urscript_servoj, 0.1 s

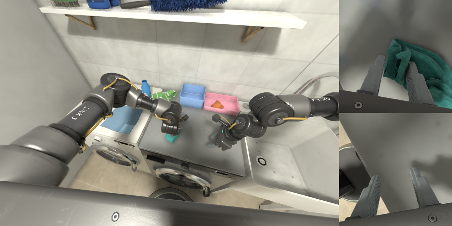R joints 93 43 -107 137 -60 -18 114, 397 -181 426, 15 31 -94, 90 -43 0, 44. L joints 82 1 -113 99 -71 -48 120, 537 17 344, 60 -5 -80, -76 -37 -54, 32. Torso joints 806. Base. Head 5 50. Camera 127 6 947, 64 6 -77, 9 -100 0
servoj([1.6181, 0.7504, -1.8613, 2.3899, -1.0461, -0.3170, 1.9814]) # right
rq_move(154) # right
servoj([1.4358, 0.0154, -1.9764, 1.7336, -1.2328, -0.8372, 2.0931]) # left
rq_move(181) # left
set_torso([0.806])
set_base([0.000, 0.000, 0.0000])
set_head([0.0888, 0.8713])

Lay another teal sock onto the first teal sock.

servoj([1.4402, 0.0678, -1.9279, 1.7538, -1.1681, -0.7179, 1.9901]) # left
set_base([0.000, 0.000, -0.0001])
